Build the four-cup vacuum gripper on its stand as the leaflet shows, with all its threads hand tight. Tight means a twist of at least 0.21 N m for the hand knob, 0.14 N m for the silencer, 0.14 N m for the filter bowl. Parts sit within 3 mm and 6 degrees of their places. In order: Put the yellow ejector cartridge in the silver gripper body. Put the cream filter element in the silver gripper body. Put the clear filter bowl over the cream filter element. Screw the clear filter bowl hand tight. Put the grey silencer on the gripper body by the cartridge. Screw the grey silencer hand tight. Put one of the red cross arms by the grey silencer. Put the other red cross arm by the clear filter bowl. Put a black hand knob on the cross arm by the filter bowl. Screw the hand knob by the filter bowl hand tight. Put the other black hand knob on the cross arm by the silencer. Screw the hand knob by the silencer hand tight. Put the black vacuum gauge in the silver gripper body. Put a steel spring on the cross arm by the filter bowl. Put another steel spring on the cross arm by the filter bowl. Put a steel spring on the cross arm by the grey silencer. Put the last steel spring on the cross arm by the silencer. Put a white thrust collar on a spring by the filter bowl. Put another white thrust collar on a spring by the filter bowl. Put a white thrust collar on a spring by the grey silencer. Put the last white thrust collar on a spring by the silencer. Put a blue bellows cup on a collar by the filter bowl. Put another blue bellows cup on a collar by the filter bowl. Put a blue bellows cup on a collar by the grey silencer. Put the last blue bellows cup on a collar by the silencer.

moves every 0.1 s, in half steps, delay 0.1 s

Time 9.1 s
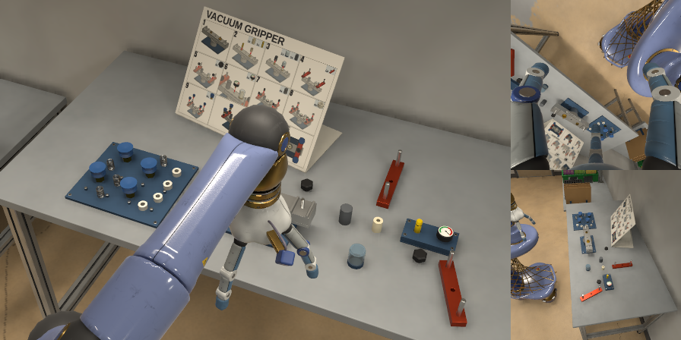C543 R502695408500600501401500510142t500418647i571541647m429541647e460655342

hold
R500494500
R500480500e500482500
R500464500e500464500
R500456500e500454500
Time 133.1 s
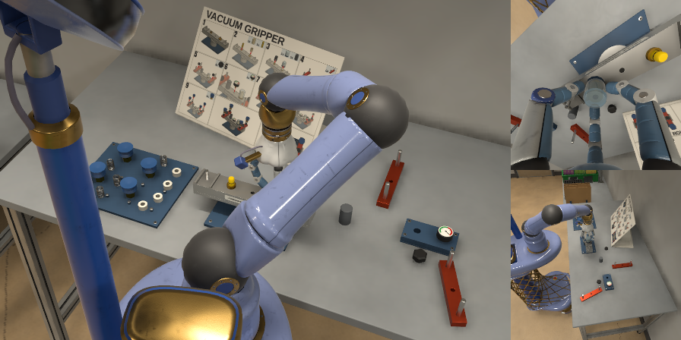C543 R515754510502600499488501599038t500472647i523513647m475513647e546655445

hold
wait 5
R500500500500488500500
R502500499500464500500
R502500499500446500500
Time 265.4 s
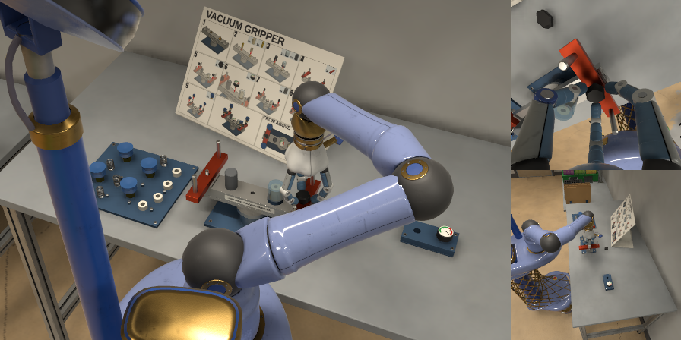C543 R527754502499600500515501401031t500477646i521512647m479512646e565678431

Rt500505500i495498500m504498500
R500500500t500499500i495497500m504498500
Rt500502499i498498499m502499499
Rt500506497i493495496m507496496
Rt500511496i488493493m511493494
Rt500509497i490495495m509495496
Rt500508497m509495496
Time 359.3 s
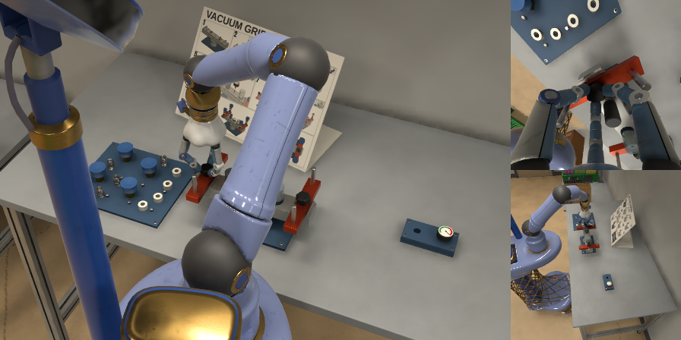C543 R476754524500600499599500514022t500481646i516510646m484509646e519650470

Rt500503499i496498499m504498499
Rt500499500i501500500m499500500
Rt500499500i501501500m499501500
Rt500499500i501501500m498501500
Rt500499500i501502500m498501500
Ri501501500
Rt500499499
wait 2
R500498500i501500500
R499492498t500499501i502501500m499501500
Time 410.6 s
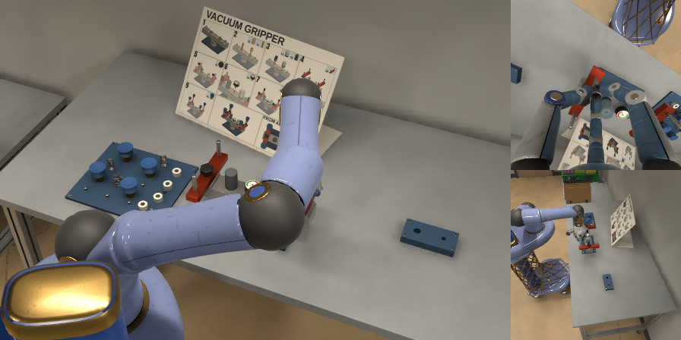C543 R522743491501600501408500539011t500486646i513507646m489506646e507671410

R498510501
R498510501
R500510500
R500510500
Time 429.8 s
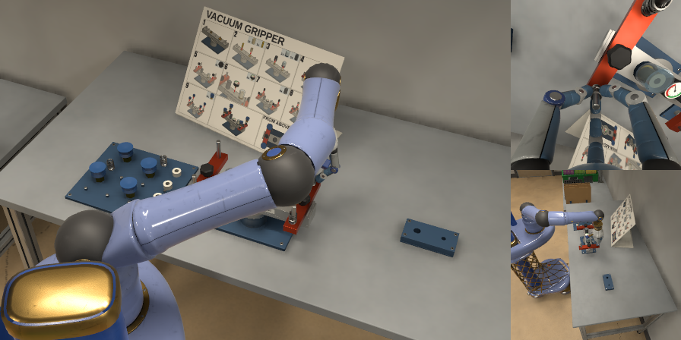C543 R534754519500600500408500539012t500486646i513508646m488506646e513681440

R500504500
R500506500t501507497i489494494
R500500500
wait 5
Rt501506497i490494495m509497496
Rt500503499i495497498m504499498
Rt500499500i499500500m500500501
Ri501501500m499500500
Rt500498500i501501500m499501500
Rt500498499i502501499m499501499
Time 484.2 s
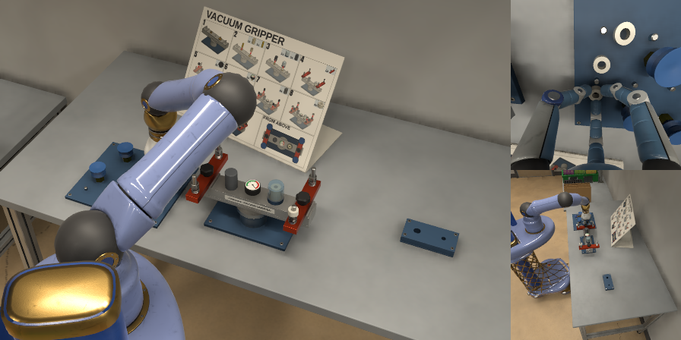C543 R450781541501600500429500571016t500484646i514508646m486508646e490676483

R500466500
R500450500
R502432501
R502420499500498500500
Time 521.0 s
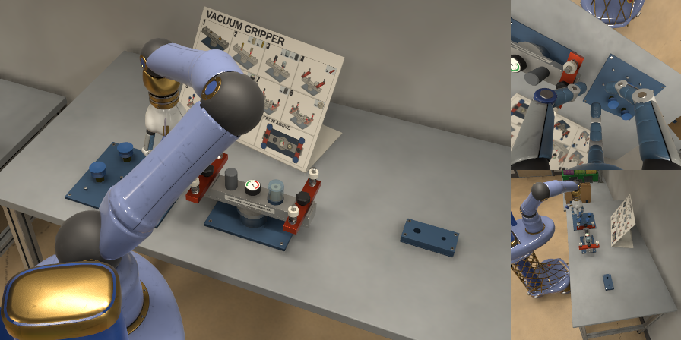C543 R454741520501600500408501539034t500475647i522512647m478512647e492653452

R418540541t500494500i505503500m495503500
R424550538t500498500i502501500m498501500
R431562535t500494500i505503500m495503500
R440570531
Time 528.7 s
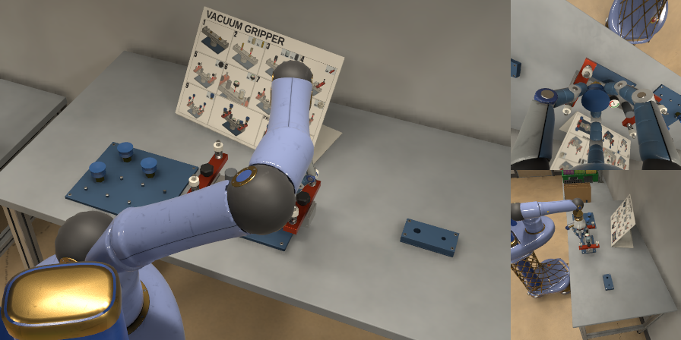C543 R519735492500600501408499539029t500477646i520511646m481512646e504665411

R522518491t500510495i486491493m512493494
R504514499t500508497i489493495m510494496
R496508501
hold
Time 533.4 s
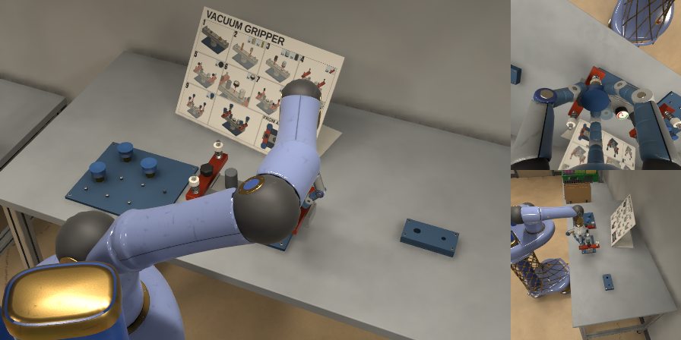C543 R522743490500600500408500539030t500476646i520511646m480511646e505668410

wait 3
Rt501510496i488492494m511494495
Rt500503499i496497499m504498499
Rt500499500i501500500m499500500
Rt500499500i501501500m499501500
Rt500499500i502501500m499501500
Rt500498500i502501500m498502500
Rt500495500i505503500m494504500
Rt500492500i507504500m493505500
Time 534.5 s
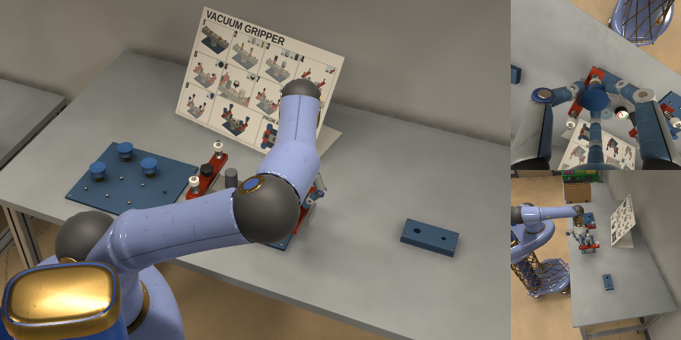C543 R522743490500600500408500539036t500472647i523512647m478512647e505668410

Rt500495500i506504500
hold
hold
R500496500
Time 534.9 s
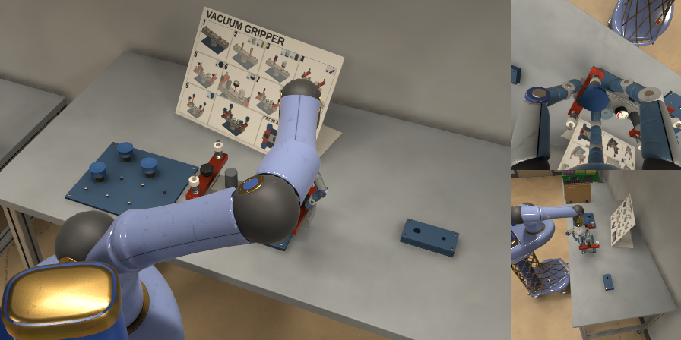C543 R522743490500600500408500539050t500466647i529516647m472517647e505668410

R500490500
R500484500
R500480500
R500474500
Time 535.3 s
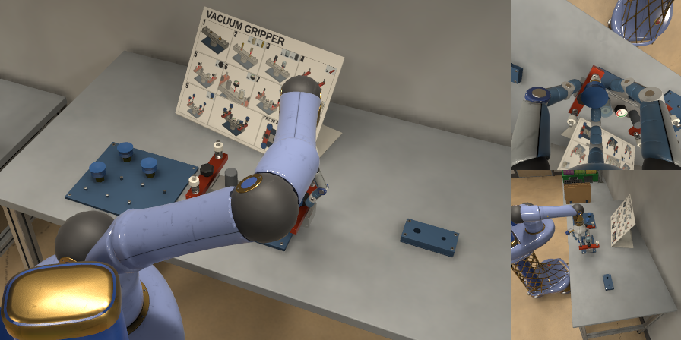C543 R522740490500600500408500539050t500466647i529516647m471517647e505667410

R501470502
R500480500
hold
hold
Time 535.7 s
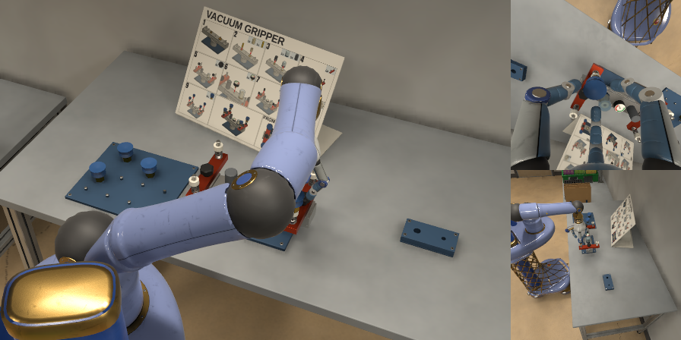C543 R522736490500600500408500539050t500466647i529516647m471517647e503665410

hold
R493494504
R485490511
R467490522
R450494534
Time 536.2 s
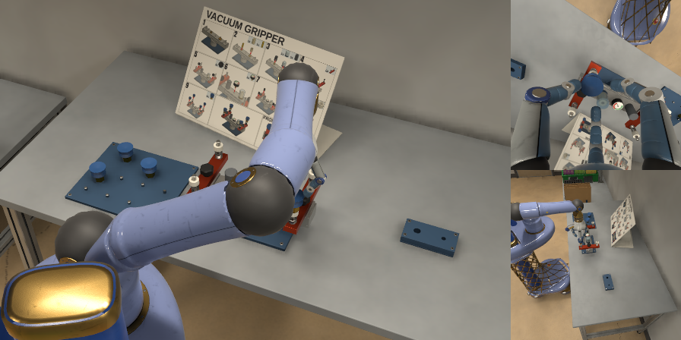C543 R520735492501600500408500539050t500466647i529516647m471517647e503665411

R434496545
R424498554
R422498559
R423500563
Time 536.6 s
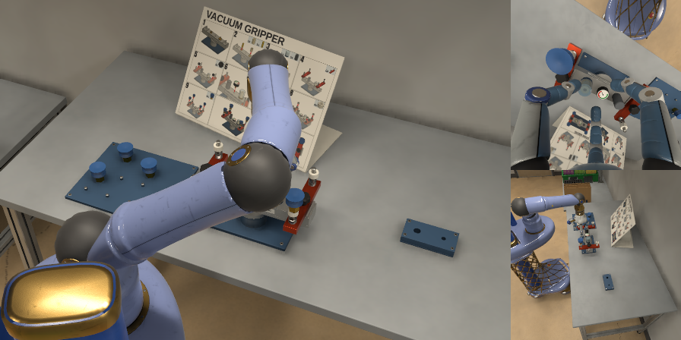C543 R505734502501600500408501539050t500466647i529516647m471517647e502661418

R422500561e499494565
R420500562
R418500560
R417500558
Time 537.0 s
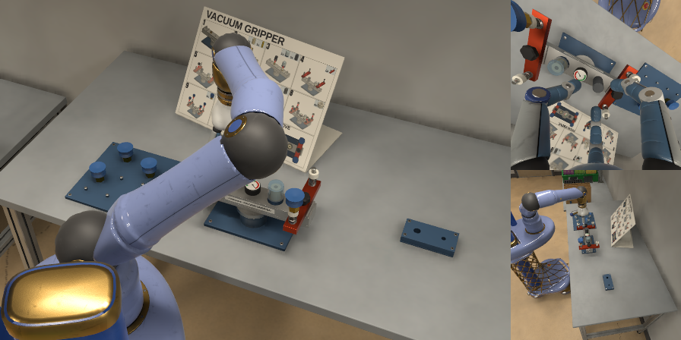C543 R489734515501600500408501539050t500466647i529516647m471517647e501659432

R418500554
R422500553
R423502557
R425504556m499500500
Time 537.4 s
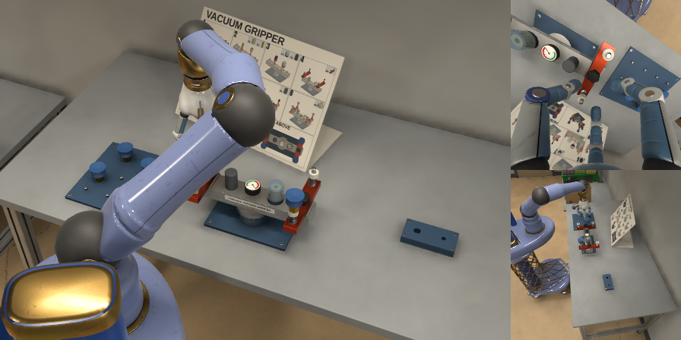C543 R472734527501600500408501539050t500466647i529516647m471517647e497657448

R425510556
R426520554
R426534554
R430542551
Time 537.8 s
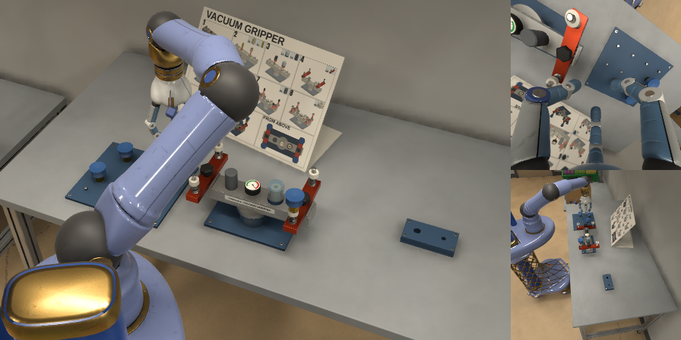C543 R456738539501600500408501539051t500466647i529516647m471517647e491658464

R435552547
R441564541
R452574535
R459580529
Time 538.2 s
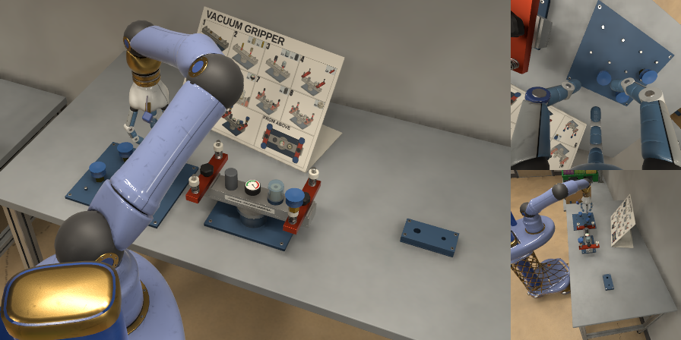C543 R442750548501600499408501539051t500466647i529517647m470517647e485664479

R474578516
R487570506
R498550501
R500532500
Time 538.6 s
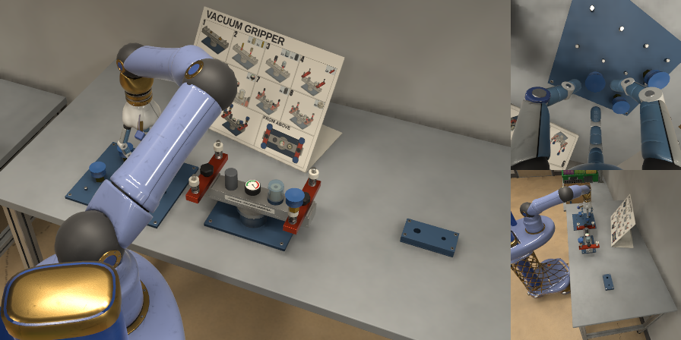C543 R437765551501600500408501539051t500466647i529517647m470517647e482673488

hold
hold
hold
R500502500
R502504499
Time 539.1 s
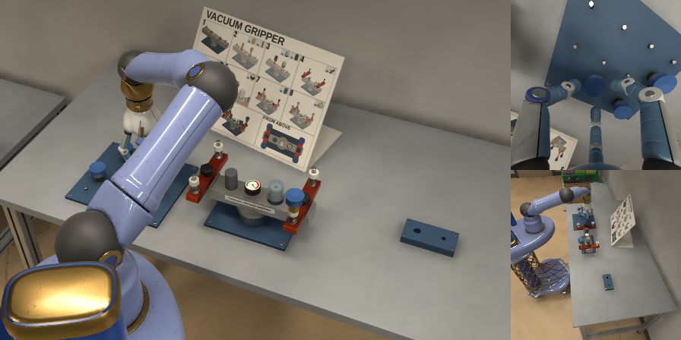C543 R437768551500600500408500539051t500466647i529517647m470517647e482675489

R502506499
R502508499
R500510500m501500500
R500512500
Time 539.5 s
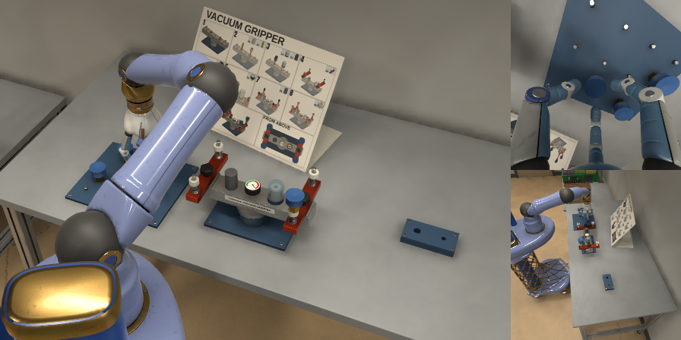C543 R437769551500600500408500539051t500466647i529517647m470517647e482675489

R500512500
R500510500
R500510500i499500500
R500510500
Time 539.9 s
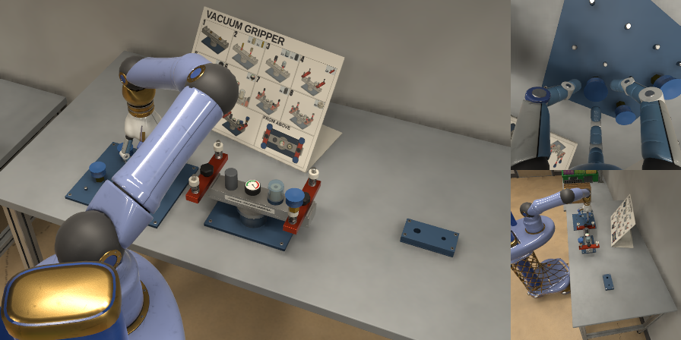C543 R437772551500600500408500539050t500466647i529517647m471517647e483677490

R500512500
R502512499
R502512499
R502512499
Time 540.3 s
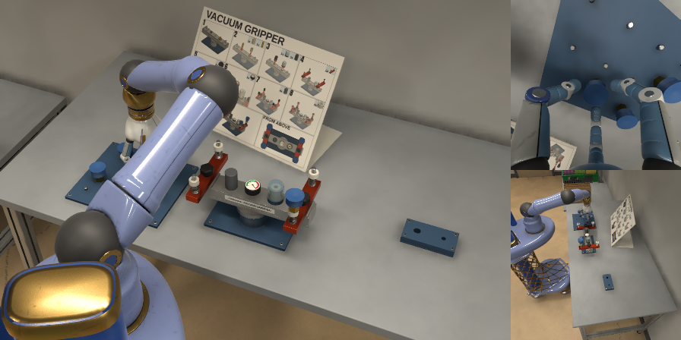C543 R438774551500600500408500539050t500466647i528517647m471517647e483678491

R500510500
R500508500
R500506500
hold
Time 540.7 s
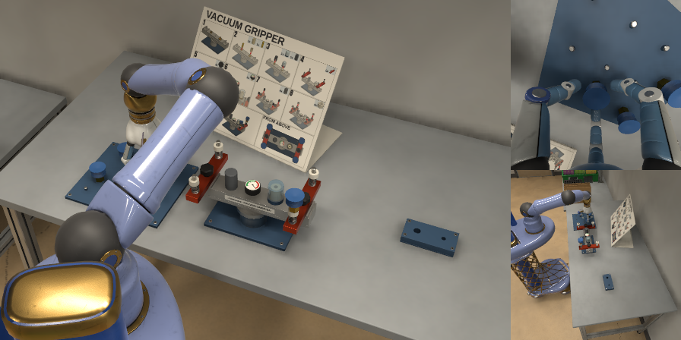C543 R438777551500600500408500539050t500466647i528517647m471517647e483679491

hold
Rt500501500i499499500m501499500
Rt500505500i496497500m505497500
Ri496497500
Rt500505500i495497500m505497500
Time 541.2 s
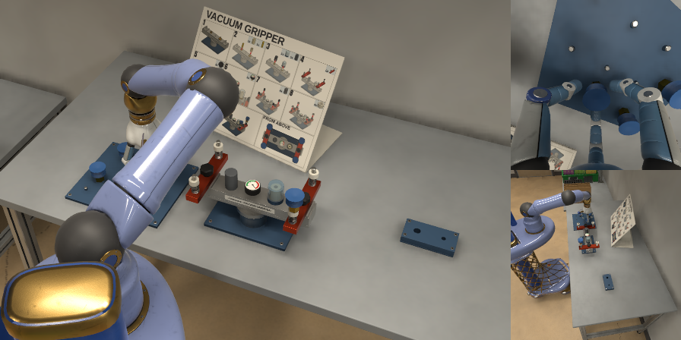C543 R438777551500600500408500539045t500469647i526515647m474515647e483679492

Rt500505500i495498500m505497500
Rt500505500i495498500m505497500
Rt500505500i495498500m505497500
Rt500505500i499500500m501500500
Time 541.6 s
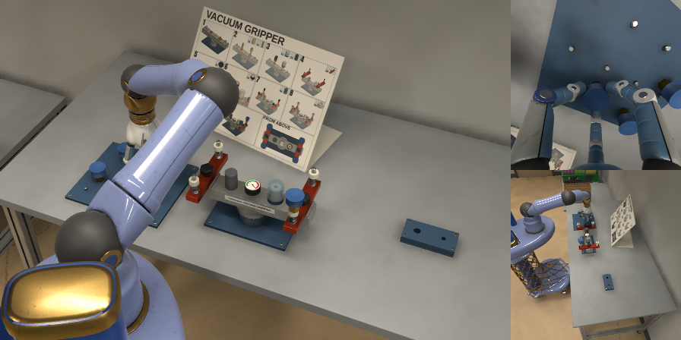C543 R438777551500600500408500539034t500475647i522513647m478512647e483679492

Rt500501500i497498499m503498499
Rt500506498i491495496m509495496
Rt500510495i484491492m516491492
Rt500513494i482490491m518490491
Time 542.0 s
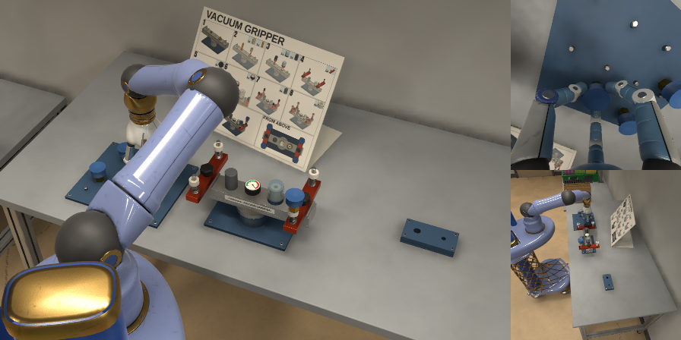C543 R438777551500600500408500539031t500477647i521512647m479512647e483679491

R500500500
hold
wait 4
R500492500
R500484500
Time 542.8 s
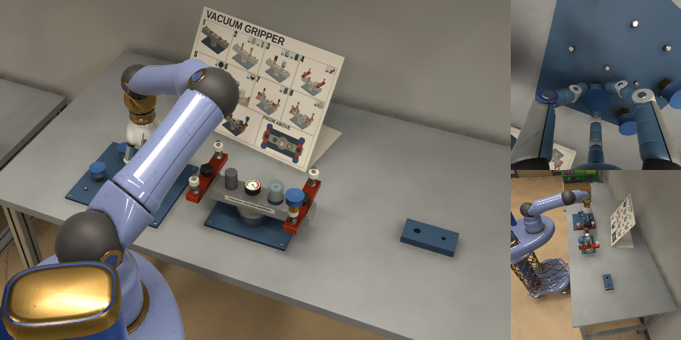C543 R438777551500600500408500539030t500478646i520512646m480511646e483679492

R502470499
R502456499
R503438497
R503422497
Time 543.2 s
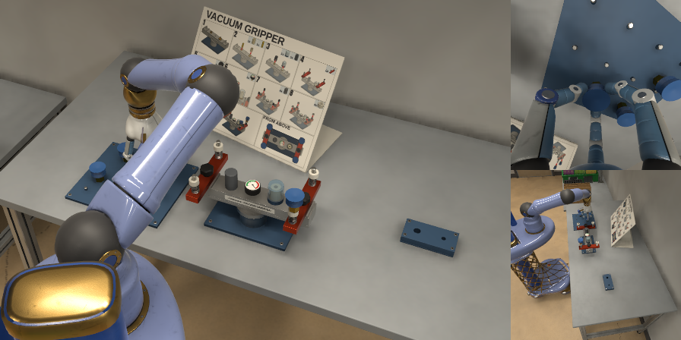C543 R438771551500600501408500539030t500478646i520512646m480511646e483676490

R513414494
R523410493
R535410491
R545414489
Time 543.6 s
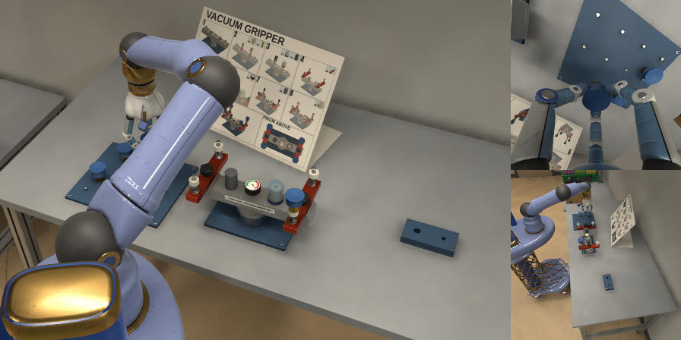C543 R441754550500600501408500539030t500478646i520512646m480511646e484668483

R559424482
R570436477
R581452471
R587466470
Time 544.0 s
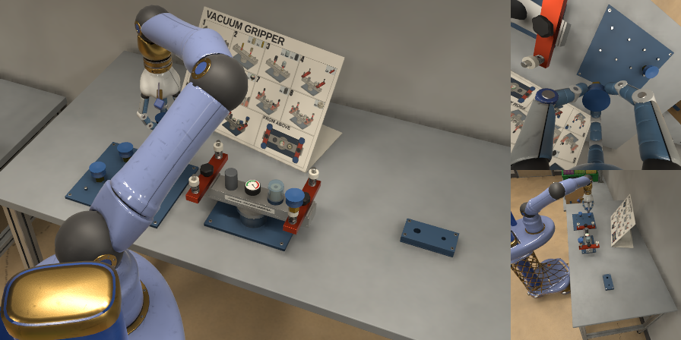C543 R452737547500600501408500539030t500478646i520512646m480511646e487661473

R593482470e536502447
R595490469
R593494470
R589496469
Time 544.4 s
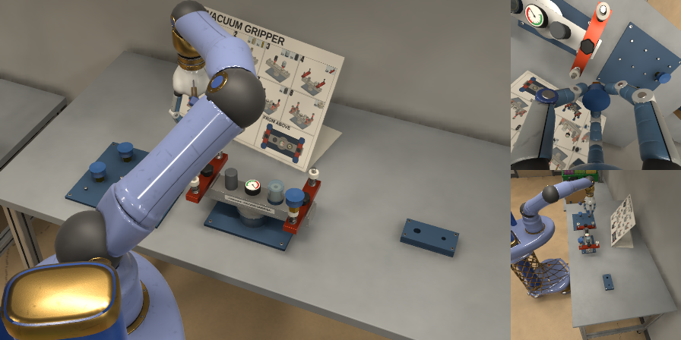C543 R472732540500600501408500539030t500478646i520512646m480511646e495660461

R589500471
R593500470
R593500468i483492492m518492492
R590500466
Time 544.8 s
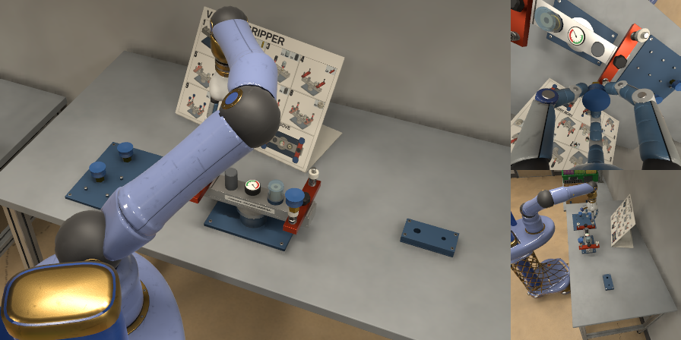C543 R491732534500600501408500539030t500478646i520512646m480511646e500662452

R591500468
R591498468
R591502468
R591506470
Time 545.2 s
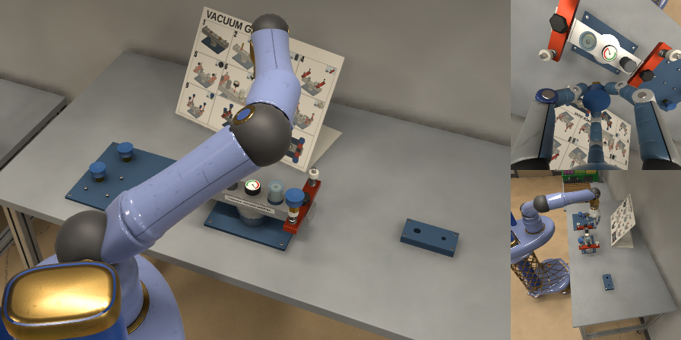C543 R510732527500600501408500539030t500478646i520512646m480512646e504665444

R586506474
R576506475
R561512480
R542518485
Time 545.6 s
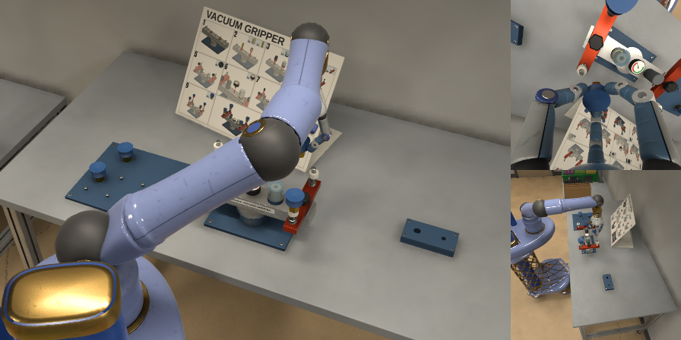C543 R529733521500600500408500539030t500478646i520512646m480512646e507669441

R521520494
R507516496
R500508500
R498502501
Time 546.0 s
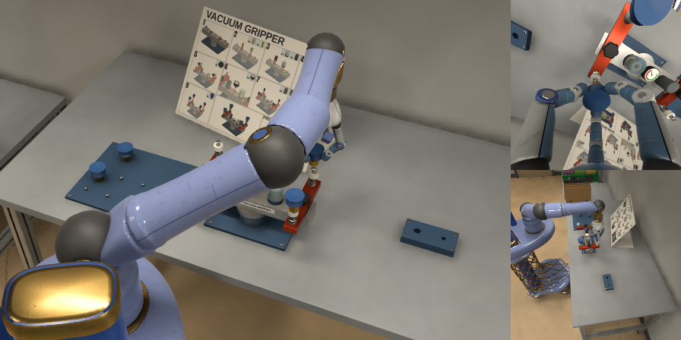C543 R534737519500600500408500539030t500478646i520512646m480512646e509672440

hold
hold
hold
R501500498
R503502497
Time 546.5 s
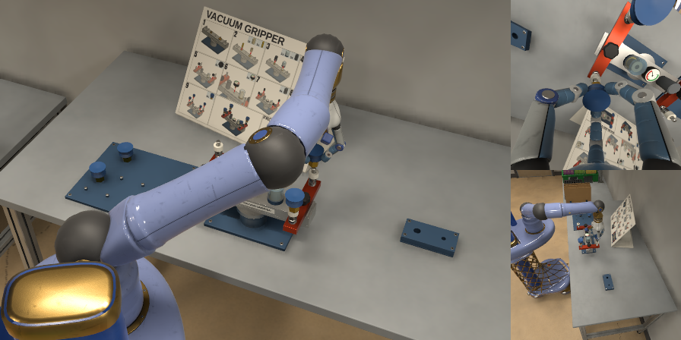C543 R534737519500600500408500539030t500478646i520512646m480512646e509672440

R501504498i482493492
R499504498
R499504498
R500504500
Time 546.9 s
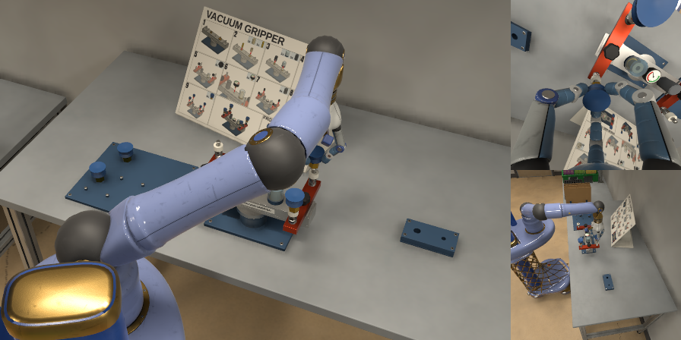C543 R534738519500600500408500539030t500478646i520512646m480512647e509672440

R500504500
R500504500
R501504498
R500504500
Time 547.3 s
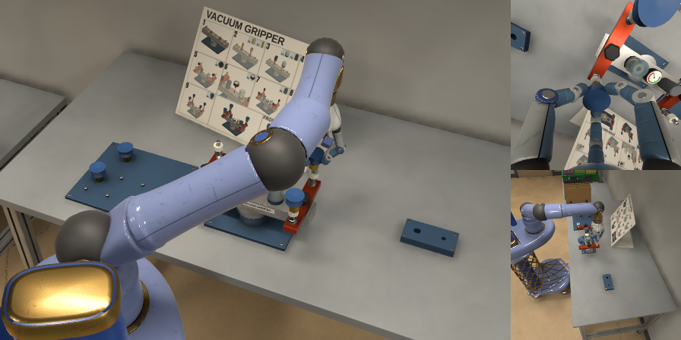C543 R534739518500600500408500539030t500478646i520512646m480512647e509672440

R500506500
R500506500
R500506500
R500506500
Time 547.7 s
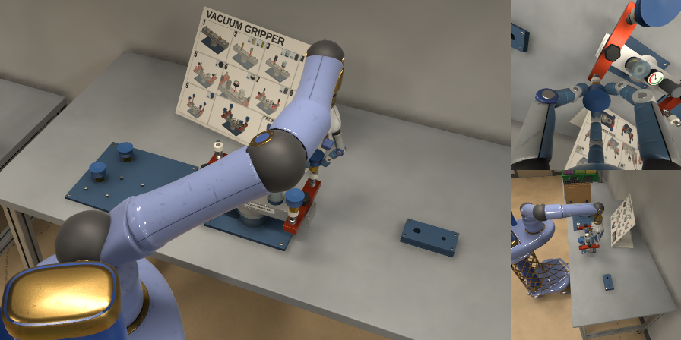C543 R535740518500600500408500539030t500478646i520513646m480512647e510673440

R500506500
R500506500
R500506500
hold
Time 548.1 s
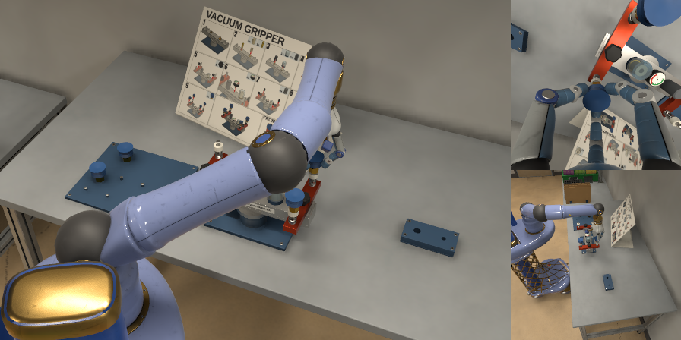C543 R535742518500600500408500539030t500478646i520513646m480512647e510673440

R499504498
R500504500
R500504500
R500506500
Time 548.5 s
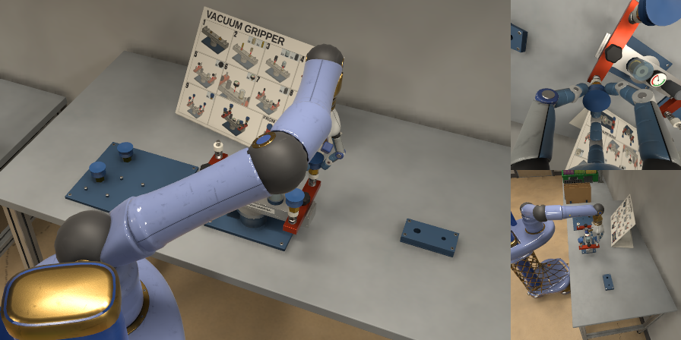C543 R535742518501600501408500539029t500478646i520513646m480512647e510674440

hold
R499506498
R499508498
R500500500
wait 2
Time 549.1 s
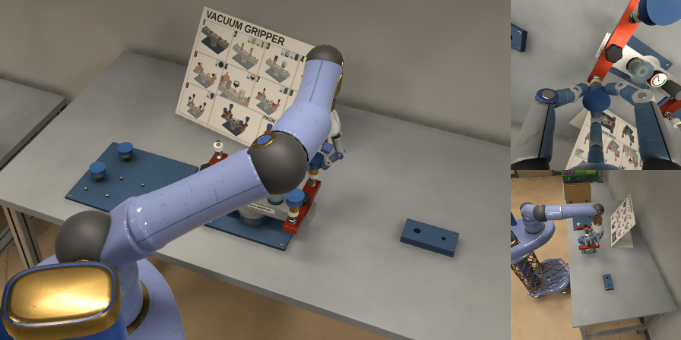C543 R535743519500600501408500539029t500478646i520513646m480512647e510674440

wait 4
R499500498
hold
R499498498i483491492m519492491
hold
R500496500
hold
hold
R500494500
hold
R500498500
